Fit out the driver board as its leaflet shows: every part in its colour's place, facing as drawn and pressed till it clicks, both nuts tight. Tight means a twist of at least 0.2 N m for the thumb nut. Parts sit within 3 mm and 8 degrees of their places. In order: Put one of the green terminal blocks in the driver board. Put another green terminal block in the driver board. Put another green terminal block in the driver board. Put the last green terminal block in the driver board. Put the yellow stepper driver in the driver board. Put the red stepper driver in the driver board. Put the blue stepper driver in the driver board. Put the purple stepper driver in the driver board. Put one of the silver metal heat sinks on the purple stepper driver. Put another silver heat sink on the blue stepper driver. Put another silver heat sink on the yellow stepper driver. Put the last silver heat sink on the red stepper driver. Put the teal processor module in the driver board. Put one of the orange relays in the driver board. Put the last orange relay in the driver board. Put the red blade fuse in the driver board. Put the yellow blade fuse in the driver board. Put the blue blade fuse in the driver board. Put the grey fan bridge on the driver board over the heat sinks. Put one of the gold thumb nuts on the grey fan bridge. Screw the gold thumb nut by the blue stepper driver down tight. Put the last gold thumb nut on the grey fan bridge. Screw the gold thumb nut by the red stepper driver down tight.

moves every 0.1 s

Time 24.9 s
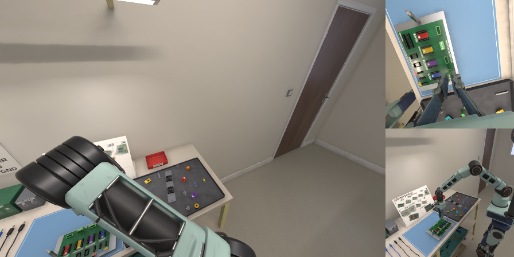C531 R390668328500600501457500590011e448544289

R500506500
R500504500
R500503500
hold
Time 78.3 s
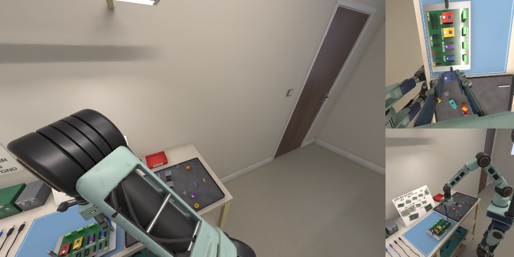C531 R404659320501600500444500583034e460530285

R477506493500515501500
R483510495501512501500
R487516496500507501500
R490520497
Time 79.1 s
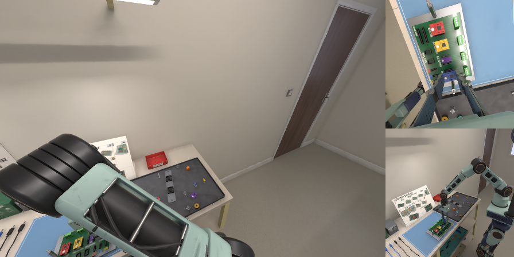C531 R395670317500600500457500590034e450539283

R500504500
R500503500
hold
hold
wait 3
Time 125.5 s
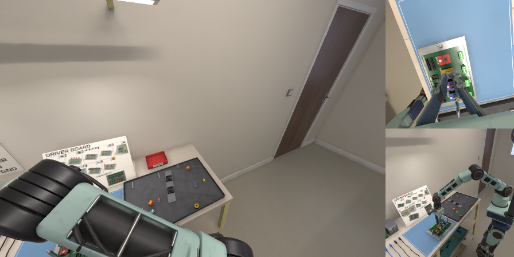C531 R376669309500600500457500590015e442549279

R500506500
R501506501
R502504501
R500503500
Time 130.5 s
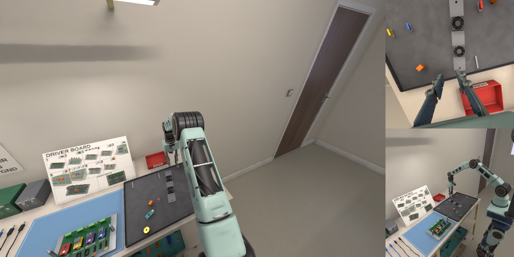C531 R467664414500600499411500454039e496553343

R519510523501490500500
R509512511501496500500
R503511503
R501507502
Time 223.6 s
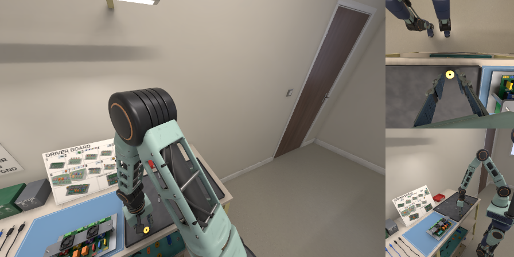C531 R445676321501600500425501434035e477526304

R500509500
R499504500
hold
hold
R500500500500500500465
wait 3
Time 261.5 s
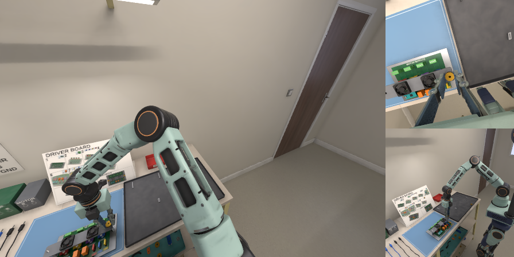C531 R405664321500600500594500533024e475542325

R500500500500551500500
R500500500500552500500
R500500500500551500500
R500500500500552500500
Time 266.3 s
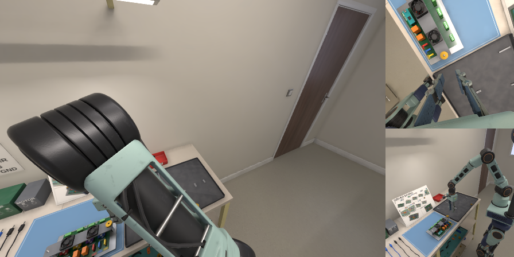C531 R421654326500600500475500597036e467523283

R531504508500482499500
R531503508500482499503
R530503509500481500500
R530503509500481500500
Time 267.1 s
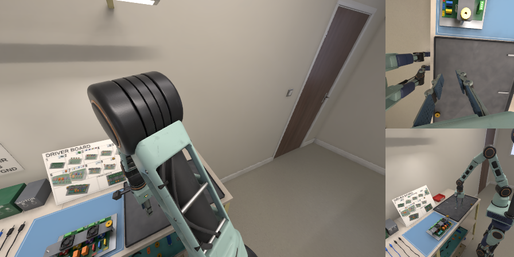C531 R448657333500600500427500569039e481518291

R531503508500481500500
R531504508500481499500
R530504508500482499500
R531503509500481500500
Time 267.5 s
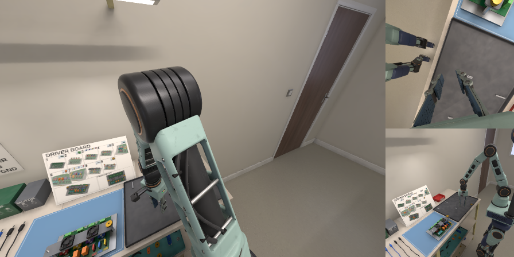C531 R461659337500600500411500545039e488516295

R531503509500481500500
R531503509500482499500
R530503508500482499500
R531503509500481500500
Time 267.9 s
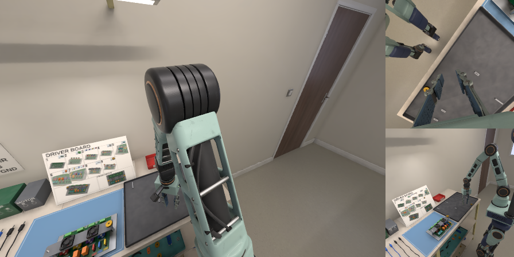C531 R475660340500600500402500518039e495515299

R531504508500481500500
R531504509500482499500
R531503509500482499500
R531503508500482499500
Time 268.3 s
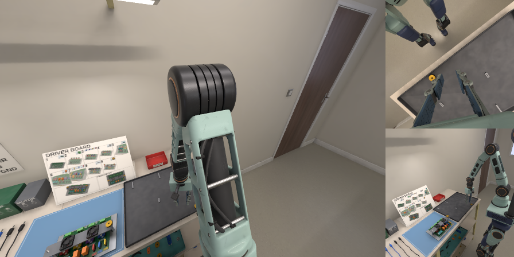C531 R488662344500600499400500491039e502515303

R531503508501481500500
R530504509501481500503
R529505508500481499500
R526508507500483499500
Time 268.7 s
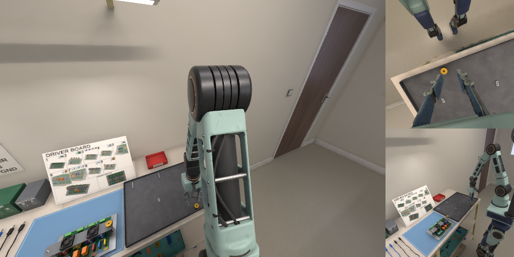C531 R501664347500600500407500463042e509516306

R517514505500489500500
R511518503500495500500
R505513502
R501505501
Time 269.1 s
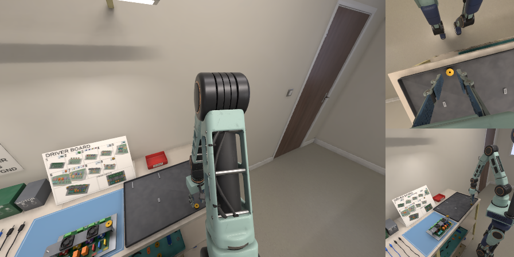C531 R505670349500600500410500456042e512519313

hold
hold
R500501500
hold
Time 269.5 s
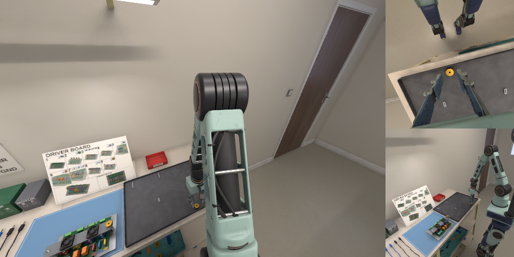C531 R505670349500600500410500456042e512519313

R500500500
hold
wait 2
R500509500
R500518500
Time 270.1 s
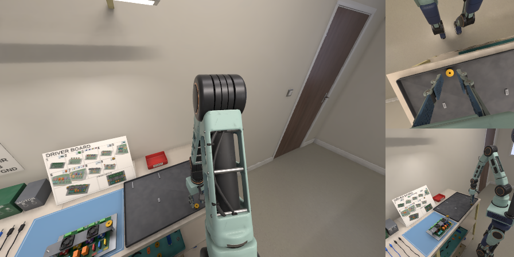C531 R505672349500600500410500456042e511520315

R500520500
R500516500
R500509500
R500503500
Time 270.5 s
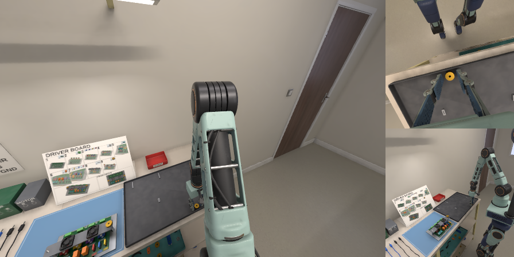C531 R505678349500600500410500456042e510525321

hold
R500500499500500500460
R500500500500500500460
R500500500500500500460
R500500500500500500466
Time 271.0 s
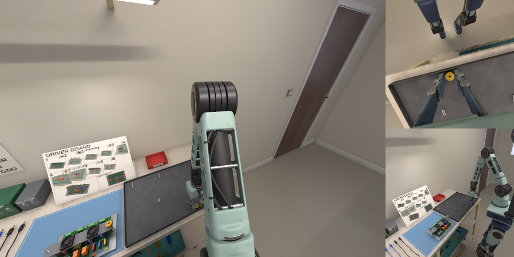C531 R505678349500600500410500456028e510525321

hold
hold
hold
hold
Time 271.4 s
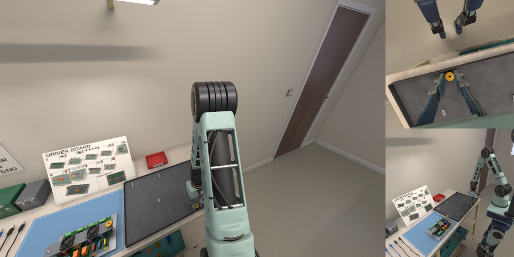C531 R505678349500600500410500456025e510525321

R500487500
R500473500
R497463498
R493461497500499500500
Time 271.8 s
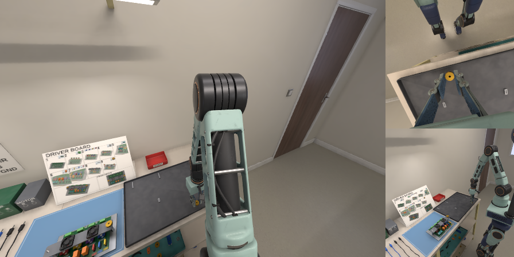C531 R505668348500600500410500456025e511518312

R485468495500494499500
R476478492499488500500
R467488490499484500500
R461494488500482500500
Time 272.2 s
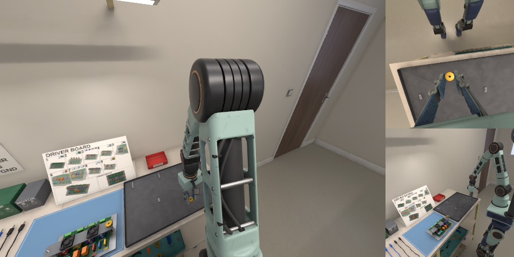C531 R495657345501600500418500443025e510513301

R459498486500482500500
R458499486500482501500
R459499487500482501500
R459499486499481500500
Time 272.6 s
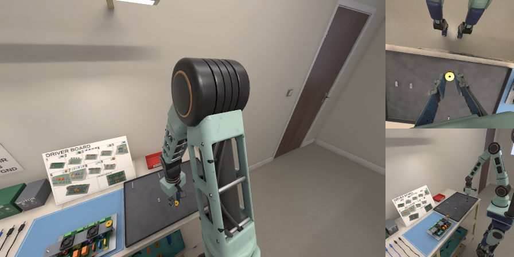C531 R477657339501600501437501423025e504513299

R458499485499481500500
R458499486500482501500
R459499486500482501500
R458498486500482501500
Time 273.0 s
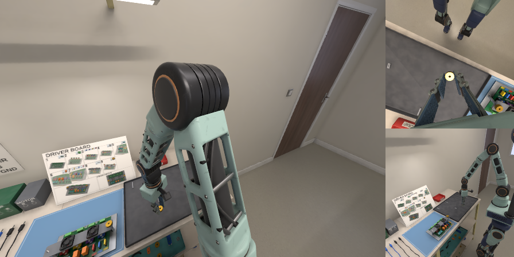C531 R459656333501600500461501408025e497515300

R459498486500482501500
R459499486500482500500
R459499486499482500500
R459499486499482501500
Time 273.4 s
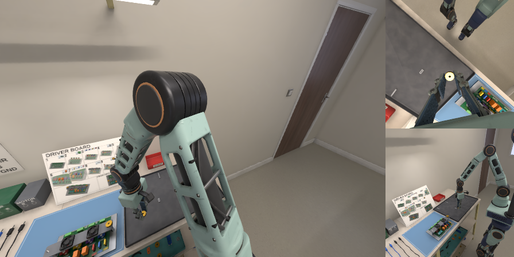C531 R440656327501600500488500401025e490518301

R459499486500482501500
R458498486500482501500
R458498486500481501500
R459499486500481501500
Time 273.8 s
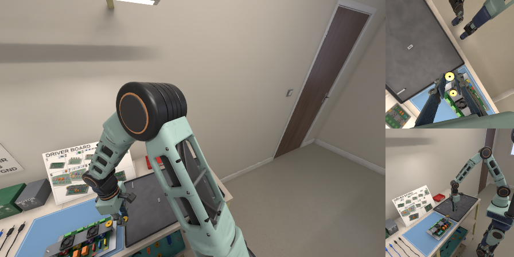C531 R422655321501600500516500401025e481522303

R459499486500482500500
R458498486500482500500e479516507
R459498486500482501500
R459499487500482501500
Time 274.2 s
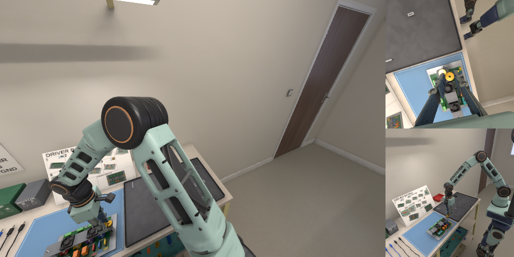C531 R404654315501600500543500410025e471529306

R459499486500482501500
R458499486500482501500
R459499486500482501500
R459499486501482501500
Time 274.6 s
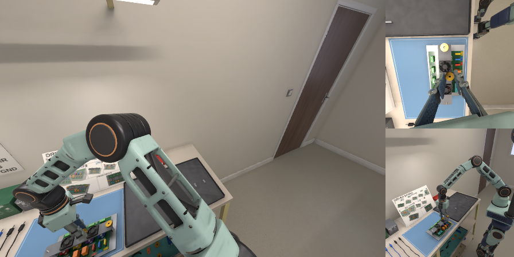C531 R386654309501600500566499425025e461539306

R459498486501482501500
R459498486500482501500
R459499486500482501500
R460500487500482501500
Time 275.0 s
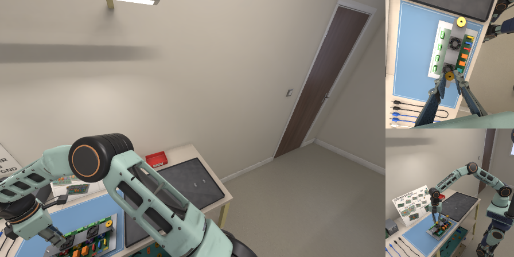C531 R368653303501600500584499446025e449551303

R467505489500485501500
R477510493500489501500
R486512496500494501500
R493512498
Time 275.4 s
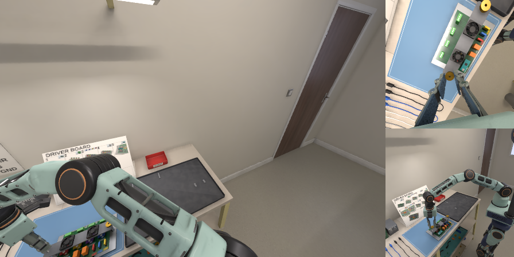C531 R357657299501600500592499461025e441562300

R498510499
R499506500
R500503500
R500502500
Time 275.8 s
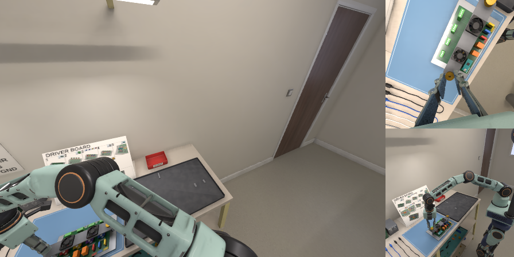C531 R356660299500600500592500461025e440564300

hold
hold
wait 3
R500503499
R501505499
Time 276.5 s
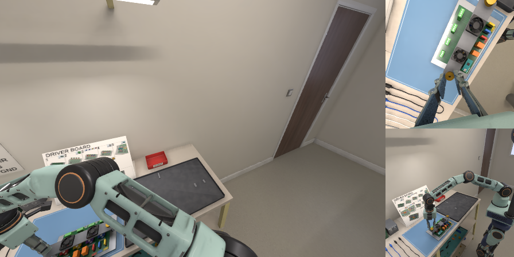C531 R356661299500600500592500461025e440564300

R501506499
R500505500
R499505500
R500505500
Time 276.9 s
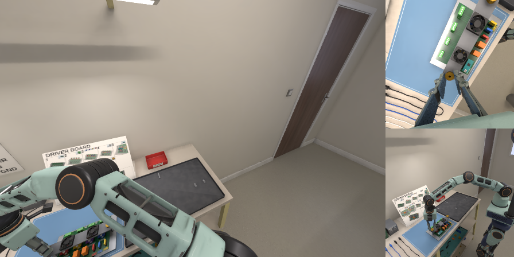C531 R356663299500600500592500461025e439565300

hold
hold
R500504500500522500500
R500504500500544500500
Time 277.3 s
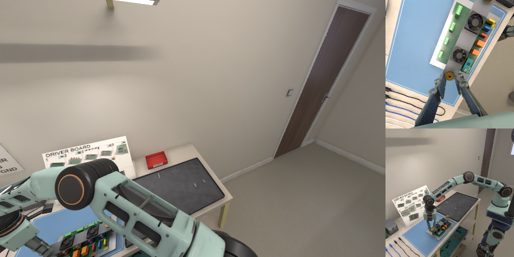C531 R356663299500600500587500450025e439565299

R500504500500552500500
R500504500500553499500
R500504500500554500500
R500504500500553500500
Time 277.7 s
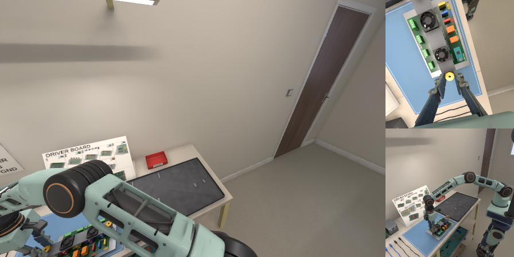C531 R356663299500600500525500403025e438563295

R500504500500553500500
R500504499500554499500e498500492
R500504499500554500500
R500504499500554500500
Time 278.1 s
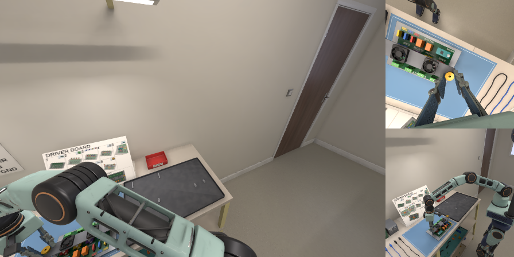C531 R356663299500600500448500414025e438562291

R500504499500554500500
R500504499500554500500
R500504499500554500500
R500504499500554500500
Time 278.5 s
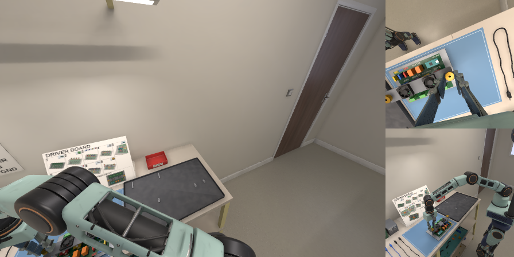C531 R356663299500600501402500478025e437561286

R500504499500553500500
R500504499500554500500
R500504499500553500500
R500504499500555500500
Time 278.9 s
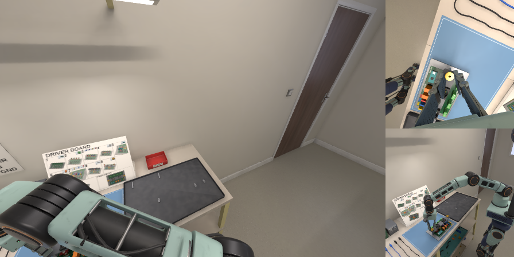C531 R356663299501600500416500554025e436561282

R500504499500554500500
R500504499500549500500
R500503499500531500500
R500503499500512500500
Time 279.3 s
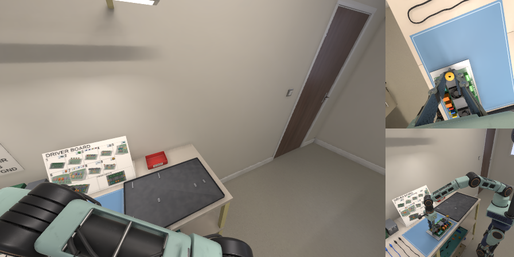C531 R356663299501600500467500595025e435561278

hold
hold
R500501499
R501498499
hold
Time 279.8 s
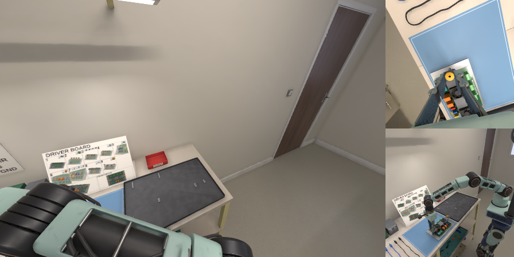C531 R357663299501600500469500595025e436561278

hold
R501498499500500500510
R501498499500500500507
hold
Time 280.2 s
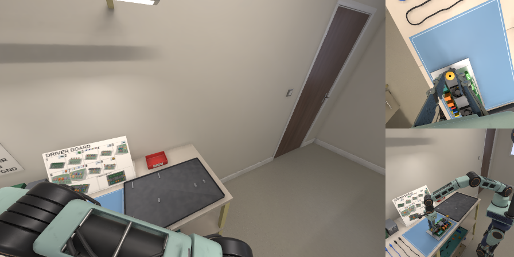C531 R357662299501600500469500595032e435561278

hold
R499500501500497500500
R500500501500479500500
R500500500500459500500
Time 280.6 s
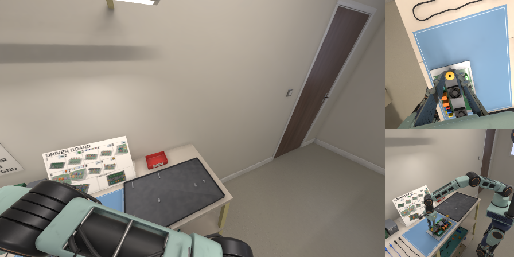C531 R357662299501600500449500586032e436560278

R500500500500451500500
R500500500500449500500
R500501500500449500500
R500501500500449500500
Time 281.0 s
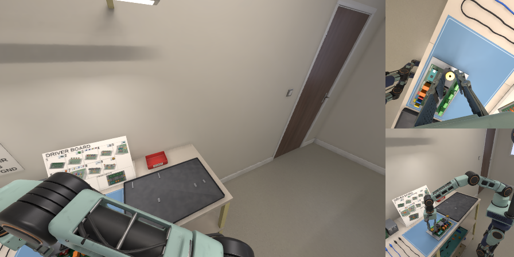C531 R356662299500600501404500527032e436560282

R500500500500449500500
R500500500500449500500e503501514
R500500500500449500500
R500501501500450499500
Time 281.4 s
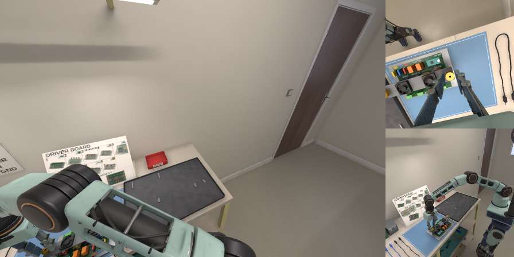C531 R356662299500600501413501451032e438560288

R500500500500450499500
R500500500500450500500
R500500500500449500500
R500500500499448500500
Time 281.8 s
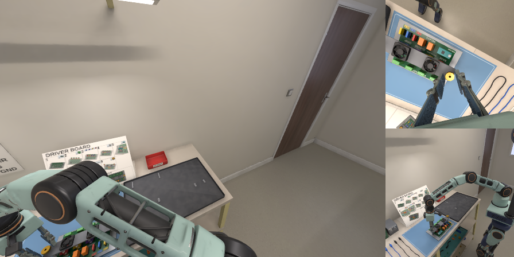C531 R356662299500600501471501404032e438561292

R500501500500449499500
R500501500500450499500
R500501499500449500500
R500500500500449500500
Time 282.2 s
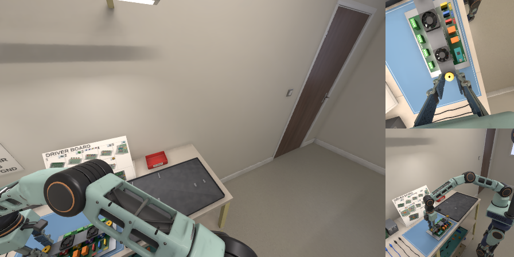C531 R357663299500600501546500411032e439563296

R500500500500449500500
R499500500500449500500
R500501500500449499500
R500500500500449499500
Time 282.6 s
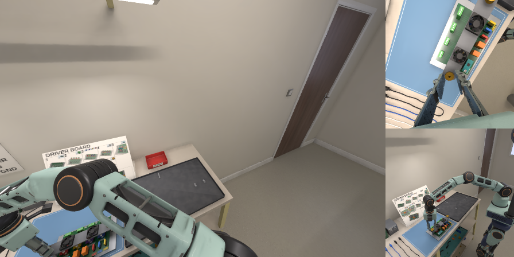C531 R356663299501600501595500469032e439565299

R500500500500450500500
R500500500499450500500
R501501500499449500500
R500501501500448500500e502507511
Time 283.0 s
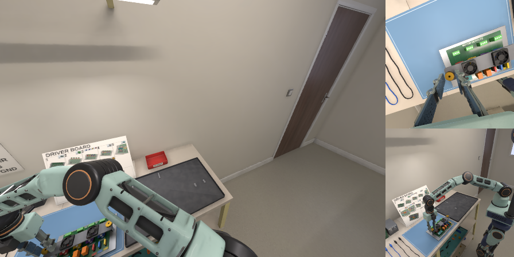C531 R357663299500600500590500544032e440567302

R500500500500449500500
R500500500500453500500
R500501500500471500500
R500500499500490500500
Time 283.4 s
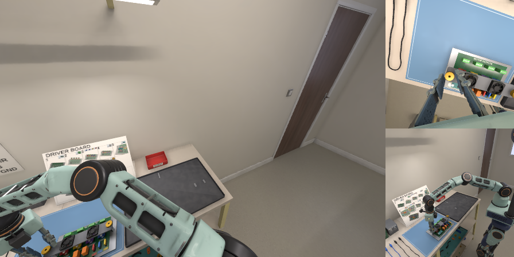C531 R356663299501600500554500584032e440570305

hold
R499500500500500500468
hold
R500500500
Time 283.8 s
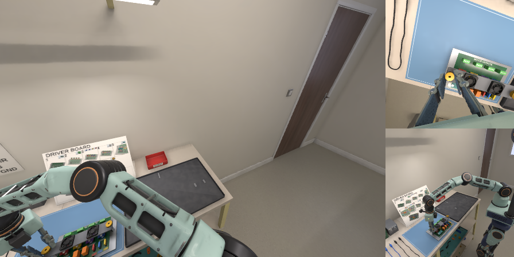C531 R356663299501600500553499585025e440570305

hold
hold
hold
R500500500500504500500
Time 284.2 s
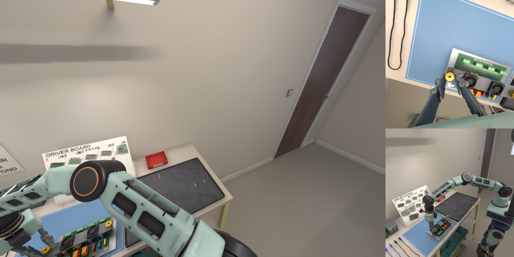C531 R356663299501600500554499584024e440570305

R500500500500522500500
R500500500500542500500
R500500500500552500500
R500500500500553500500
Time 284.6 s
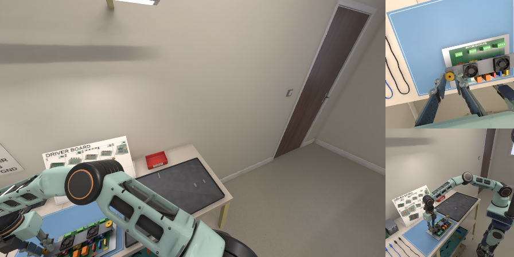C531 R356663299501600500593499537024e440568303

R500500500501554500500
R500500500501554500500
R500500500500553500500
R500500500500553501500e499496496
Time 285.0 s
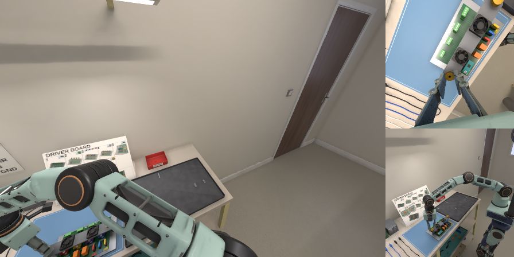C531 R356663299501600500591499458024e439566299

R500500500501553501500
R500500500500554500500
R500500500500553500500
R500500499501554500500
